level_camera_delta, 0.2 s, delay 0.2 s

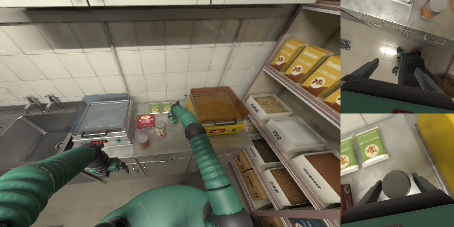R 45 821 668, 1 91 42, 100 0 -3, 92. L -286 652 156, 0 100 0, 99 0 14, 110. Camera 885, 0 75 66, 100 0 0

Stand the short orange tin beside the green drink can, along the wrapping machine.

R499450500500500500500 L500500500
